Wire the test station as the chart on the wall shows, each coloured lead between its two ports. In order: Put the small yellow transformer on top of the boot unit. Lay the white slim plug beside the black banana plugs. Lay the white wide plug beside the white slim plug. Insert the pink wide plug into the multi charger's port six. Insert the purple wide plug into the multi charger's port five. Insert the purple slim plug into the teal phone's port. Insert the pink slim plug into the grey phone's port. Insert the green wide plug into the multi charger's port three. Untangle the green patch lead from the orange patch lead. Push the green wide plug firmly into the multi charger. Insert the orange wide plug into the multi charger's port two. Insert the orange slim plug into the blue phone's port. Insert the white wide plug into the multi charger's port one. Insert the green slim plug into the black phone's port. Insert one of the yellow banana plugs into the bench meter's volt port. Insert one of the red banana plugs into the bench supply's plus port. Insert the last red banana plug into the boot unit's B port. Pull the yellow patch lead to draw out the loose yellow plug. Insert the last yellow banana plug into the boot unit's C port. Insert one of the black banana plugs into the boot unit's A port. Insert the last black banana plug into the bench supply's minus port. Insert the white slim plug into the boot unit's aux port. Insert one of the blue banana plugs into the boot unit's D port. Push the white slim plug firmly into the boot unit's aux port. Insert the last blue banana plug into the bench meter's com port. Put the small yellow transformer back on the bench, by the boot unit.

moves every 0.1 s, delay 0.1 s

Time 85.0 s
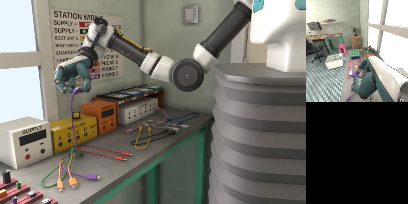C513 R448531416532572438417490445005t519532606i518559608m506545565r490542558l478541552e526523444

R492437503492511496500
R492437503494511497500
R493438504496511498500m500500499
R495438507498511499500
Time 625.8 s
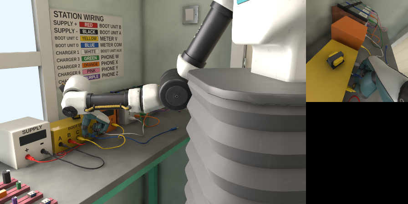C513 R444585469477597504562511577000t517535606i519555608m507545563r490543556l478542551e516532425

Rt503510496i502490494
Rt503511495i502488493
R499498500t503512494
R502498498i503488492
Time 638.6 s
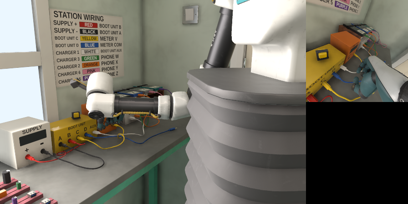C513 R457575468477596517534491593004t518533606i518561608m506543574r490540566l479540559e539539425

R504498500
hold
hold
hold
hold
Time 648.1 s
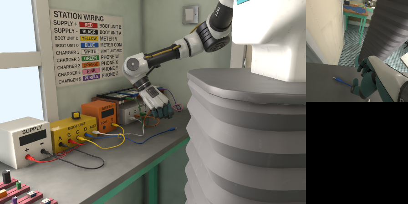C513 R511572490523592532565510425012t517528606i517566608m507543574r490540566l478540559e553494482

R516521527479509504500
R512517520485512504500
R508512513490510504500
R504506506495506503500
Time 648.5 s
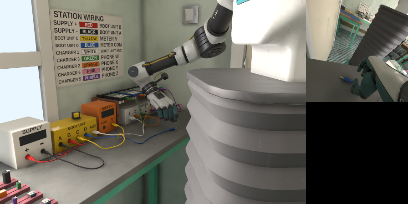C513 R517580499521598503556491418012t517528606i517566608m507543574r490540566l478540559e550499479

hold
R501498500
R500498499501500500500
R500498499
R500498499
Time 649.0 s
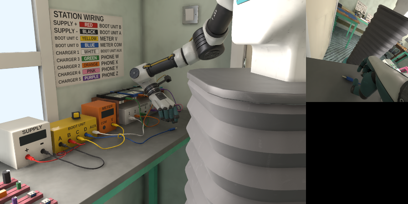C513 R517582500519598500553489416012t517528606i517566608m507543574r490540566l478540559e548500478

hold
R500497499
hold
R500497498
R501497498
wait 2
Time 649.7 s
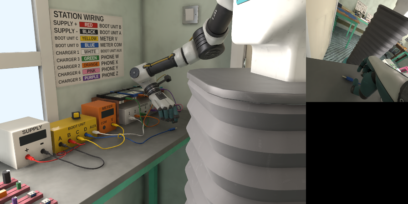C513 R517581501519598500553490416012t517528606i517566608m507543574r490540566l478540559e548500479

R502510502
R503521505
R502524503
R500517500500499500500
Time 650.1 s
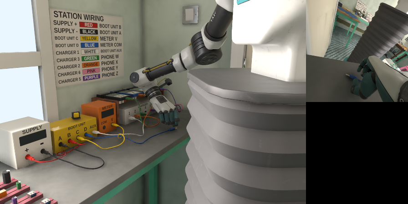C513 R518587502519598499553489416012t517528606i517566608m507543574r490540566l478540559e546504476

R500511498
R501506497
R501502498
hold
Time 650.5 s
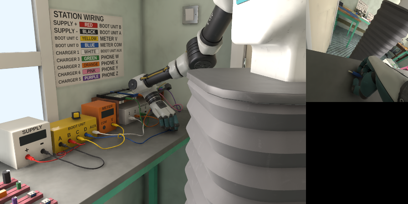C513 R518591503519598500554490416012t517528605i517566608m507543574r490540566l478540559e541510471

R501501497
Rt500499502
Rt500504502i500495500
hold
Ri501495499
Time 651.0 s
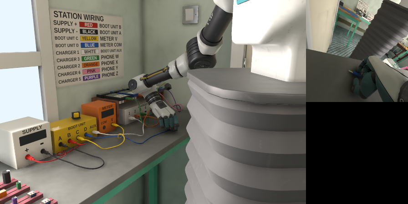C513 R518591503518598500554490417009t517530605i518564608m507543574r490540566l478540559e541510471

Rt500502501i501494500
hold
Rt500502501i500495500
Rt500502501i500495500
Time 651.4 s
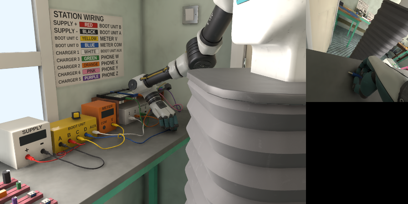C513 R518591503519598500554490416003t517533605i519557608m507543574r490540566l478540559e541510471

Rt500499501i500499499
R501501496t501501500i501497498m500500499r500500499
Rt500504498i501495496m500500497r500500497l500500498
Rt500506498i501493496l501500497
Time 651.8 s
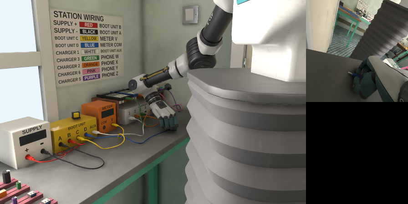C513 R518591503519598500554490416001t518534605i519556608m507544574r490540566l478540559e541510471

Rm500500497r500500497
R501498496t500506498i501492496m500500497r500500497l501501498
R501495496m500500497l500500498
R501492497m500500497r499500497l500500498
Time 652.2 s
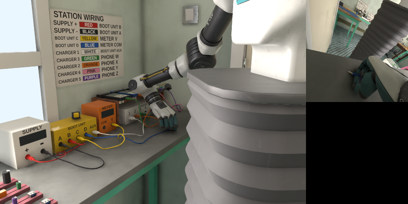C513 R518591502519598500554490417000t518535605i519555607m507544570r491540562l479540556e541510471

R501488498
R500484498t500505498i501494497m500500497r500501497l500501498
R500482498t500502499i501496498m500500497l500501498
R500484498i501497499r500501498l500501498
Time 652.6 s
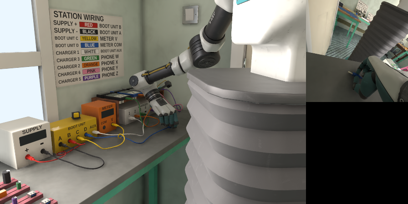C513 R518587502519598500554490417000t518535606i519555608m507544566r490541559l479541553e544507474

Rm500501499r499501499
hold
Ri500496498
hold
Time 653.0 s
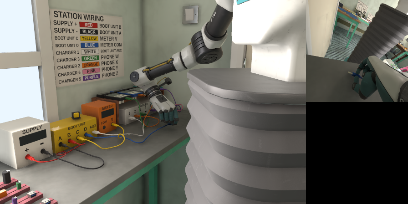C513 R518585502519598500554490416000t518535606i519556608m507545565r490542557l478541552e546503476

R500497497
R498493494500496501500
R496487490500490501500
R492478483502482501500
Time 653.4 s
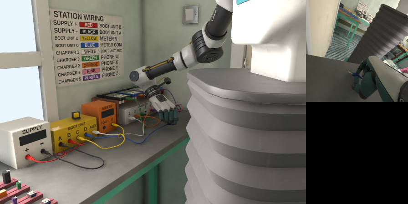C513 R517584501518598500557490418000t518535606i519555608m507545565r490542557l478541552e547503477

R489471476505478500500
R485468470513481498500
R483469468521488498500
R481473469527499500500t500503498i501495497m500500499r500501500
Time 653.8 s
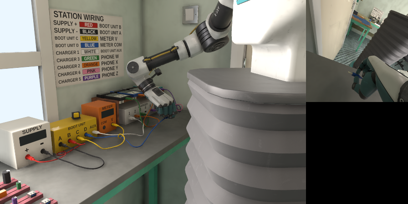C513 R513574493517597516575498434000t518535606i519555608m507545565r490542557l478541552e552494482

R481478473528508503500t500504498i501494497r500501499
R482483477527515507500l500500499
R484486480526518509500m500500499r500501499
R485489483524521511500i501495498
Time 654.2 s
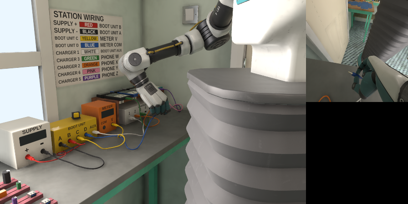C513 R506565484515586549567527431000t518535606i519555608m507545564r490542557l478541551e553492483

R486491485522523512500m500500501r500500501l501500501
R487492487519524513500
R488493488518525513500
R488495489517526514500
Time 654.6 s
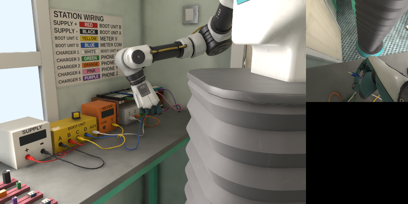C513 R501562479520572566538556427000t518535606i519555609m507545564r490543557l478541552e554496480

R489496490516526514500
R489495492515527514500
R490495493514527513500
R490496495513528513500
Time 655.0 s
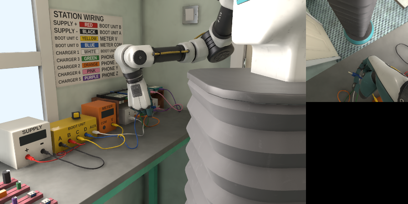C513 R498560476532563571500575433000t518535606i519555609m507545564r490543557l479541552e555502477

R491498495512528514500
R491498495512528514500
R491498495511528514500
R491498496511528514500
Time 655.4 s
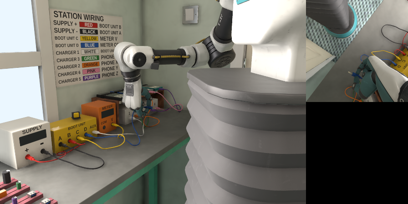C513 R495559474547560565463580453000t518535606i519555609m507545564r490543557l479541552e556507474

R491498498511528514500
R492499498510528514500
R492499499509528515500
R492500500509529515500
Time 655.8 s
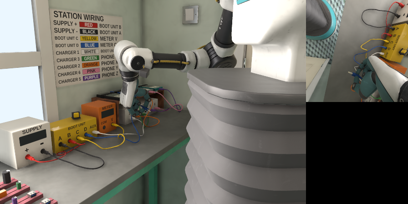C513 R492559473558562553435574483000t518535606i519555609m507545564r490543557l479541552e556512470

R493500500509528515500
R493501500509529515500
R493501501508528515500
R492502501508528515500
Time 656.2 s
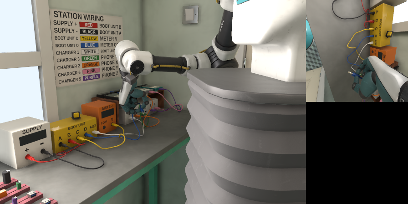C513 R490560473561570537421559519000t518535606i519555609m507545564r490543557l479541552e557515467

R492502502508528516500
R492503502508527518500
R492504503508526519500
R492505504507526520500
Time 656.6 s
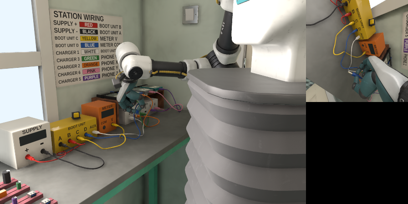C513 R486562474555581522424537553000t518535606i519555609m507545564r490543557l479541552e557519463

R492505504506526520500
R492506505506525521500
R491507505506525521500
R490507505505526521500
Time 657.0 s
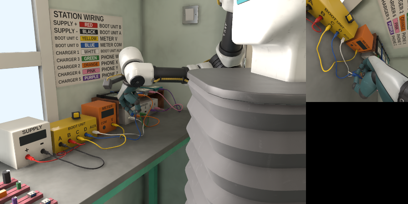C513 R483565475536592512440513579000t518535606i519555609m507545564r490543557l479541552e560522460

R489508505504526521500
R488509506504526521500
R488512507504526520500
R486514508503527519500
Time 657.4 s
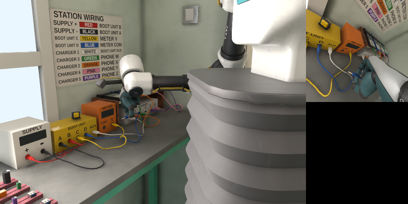C513 R477569478513599508470496595000t518535606i519555609m507545564r490543557l479541552e560526454

R485516509503527519500
R484518510504526517500
R484520511504524514500
R486517510502518509500
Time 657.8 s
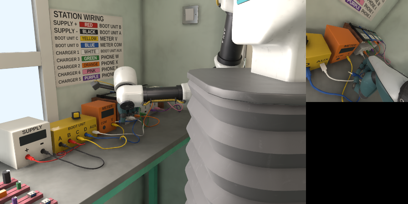C513 R471576482492599511507490599000t518535606i519555609m507545564r490543557l479541552e555532446

R489513508501512505500i501496498
R494506504501506502500i501495498
R498502501i501496498
hold
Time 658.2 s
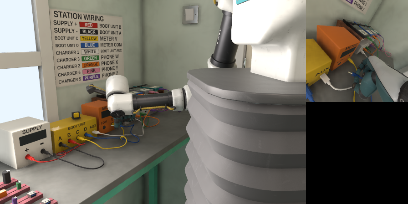C513 R467581485487598514522489597000t518535606i519555609m507545564r490543557l479541552e548534441

R501498499500500500500
hold
R498498500500502500500
R495499500500504500500
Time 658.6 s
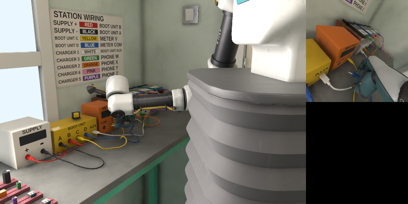C513 R467581485487598514523490597000t518535606i519555609m507545564r490543557l479541552e548534441

R492499501500509499500
R491501503500514499500
R488500504499518499500
R488501503499520499500
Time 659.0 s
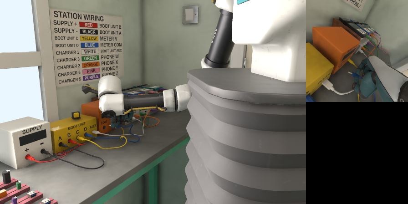C513 R464582486490598515536490593000t518535606i519555609m507545564r490543557l479541552e541534439

R489502502499520499500
R490504503500519499500
R492504504500514499500
R494505503500508499500
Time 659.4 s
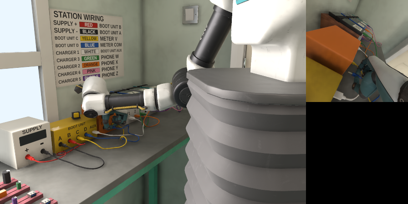C513 R460583487495599516558490581000t518535606i519555609m507545564r490543557l479541552e526532436

R497504501
hold
hold
hold
R500499500
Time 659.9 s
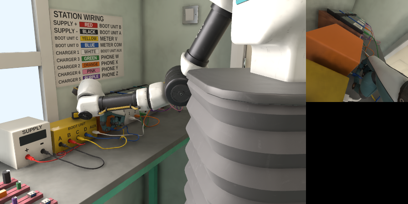C513 R459585488497599516562490578000t518535606i519555609m507545564r490543557l479541552e521531434

R499499500
R498498500
R498498500
R498498500
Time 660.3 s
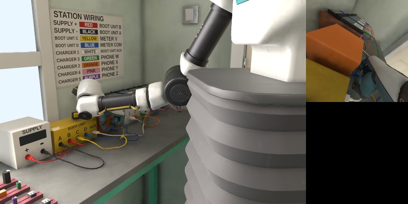C513 R458585488497599516561490578000t518535606i519555609m507545564r490543557l479541552e520530434

R498498501
R497498501
R498498502
R499498501
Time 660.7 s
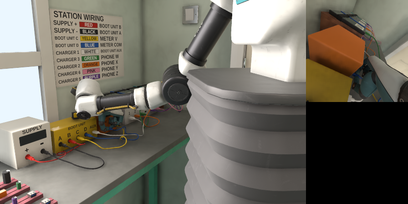C513 R457585489497599516562490578000t517535606i519555609m507545564r490543557l479541552e519530434

hold
Rt501505497i500495497r500500499
Rt501506497i500494497m500500499l500500499
Rt502507496i501493496
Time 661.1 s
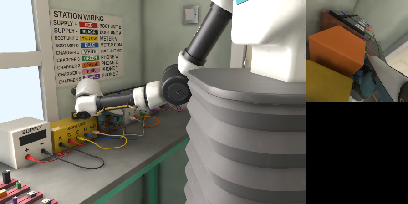C513 R457585489497599516561490578000t517535606i519555609m507545564r490542557l479541552e518530434

R499499500501500501500t502511494i502489494
R497499501502501504500t503515491i503485490
R496499502503501506500
R494499503504501507500t503516490i502485490r500501499
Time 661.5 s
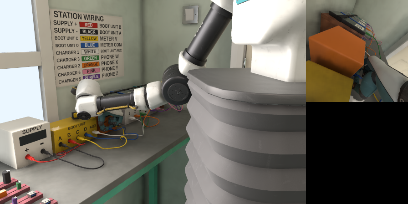C513 R456585490494598517562490578000t517535606i520554608m507545564r490542557l478541551e518530434

R495499504504501505500m500500499
R494498504504501504500
R494498505
R493498505501500502500
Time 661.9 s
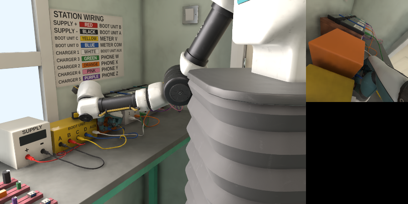C513 R455586490488597522564491577000t516535606i519554609m507545563r490543556l478541551e519530434

R494497505
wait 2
R498498502t504512493i503488493
R499498501t501504498i501496498
R500497500t500499500i500501500
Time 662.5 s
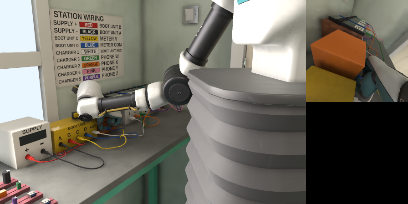C513 R454586491487597522564491577000t516535606i519554609m507545563r490543556l478541551e519530434

R500496500t500496501i500503500
R501491499t500495501i499504500
R504485497t500496500
R509481492501497500500t501500499i500504499m500499503r500498502l500499502
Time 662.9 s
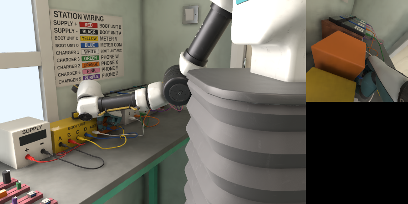C513 R453584492486597522564491577005t515532606i518557609m507545563r490543556l478541551e520530435

R513478488501492501500t502502499i500503499m500499507r500497504l500499503
R515472483502484502500t502503500m499498507r500498507l501497504
R515465481502478502500t501497501i499506500m499500506l501499505
R512462479502472501500t499489502i498512500m500500505r500500504
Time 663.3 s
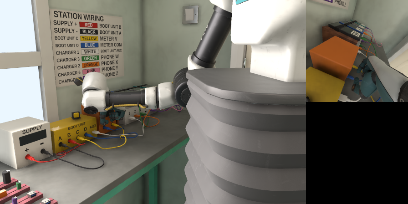C513 R457576488483596522556491583005t517532606i518561608m507543569r490540560l478540554e530533437

R505462480501469501500m500501504l500501503
R497464483501467500500r500500502l500500502
R489468487500466500500t500497499r500500502
R480474490500466500500
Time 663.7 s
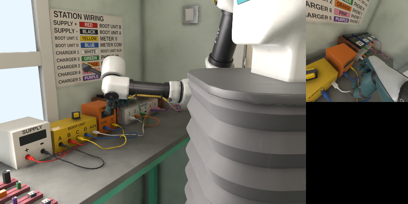C513 R460562480474595515519490598022t516522608i516573608m506544574r490540564l478539559e547533444

R472481492500467500500
R462489495500468500500
R454495499500471500500
R452501503500476500500
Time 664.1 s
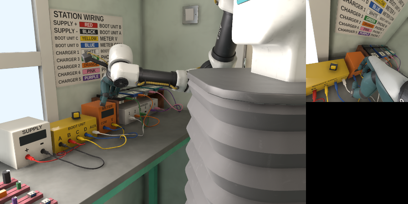C513 R450555477471596503475490596023t516521607i516573608m506544574r490540566l478539559e550527454

R456505505500482501500
R467506505500489501500
R478505504500494501500
R489502502
